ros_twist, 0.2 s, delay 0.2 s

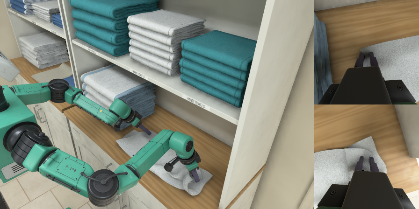R 541 -492 21, 33 -10 -94, -41 -91 -4, 19. L 595 -140 17, 56 -20 -81, -21 -97 10, 18. Camera -37 -865 810, 58 60 -55, 72 -69 0

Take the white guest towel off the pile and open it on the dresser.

right_twist: {linear: {x: 0.015, y: 0.024, z: 0.004}, angular: {x: -0.18, y: 0.05, z: -0.02}}
right_gripper: {position: 0.006}
left_twist: {linear: {x: -0.005, y: -0.028, z: 0.004}, angular: {x: 0.32, y: -0.06, z: 0.01}}
left_gripper: {position: 0.005}
